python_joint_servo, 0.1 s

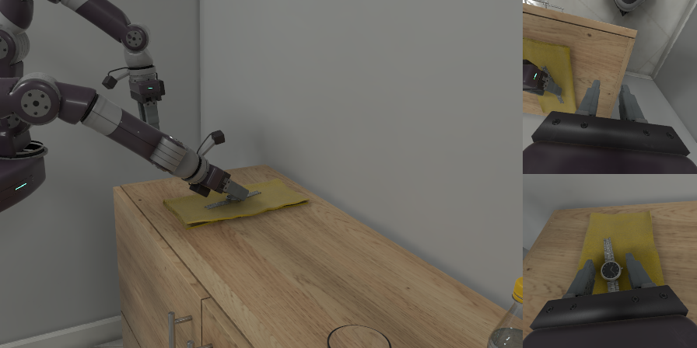R joints -33 53 25 46 82 22 83, 604 258 888, 42 71 -57, 86 -51 0, 56. L joints 20 -3 15 113 0 49 26, 367 302 1006, 10 4 -99, -71 70 -4, 36. Torso joints 623. Camera 1024 -936 1373, -27 91 -33, 96 29 3
right.servo_j([-0.571, 0.926, 0.438, 0.805, 1.436, 0.382, 1.442])
right.gripper.move(0.056)
left.servo_j([0.346, -0.057, 0.257, 1.969, -0.007, 0.857, 0.456])
left.gripper.move(0.036)
torso.move(0.623)

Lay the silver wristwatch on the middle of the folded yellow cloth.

right.servo_j([-0.570, 0.797, 0.427, 0.925, 1.385, 0.385, 1.496])
left.servo_j([0.346, -0.059, 0.257, 1.971, -0.007, 0.857, 0.456])
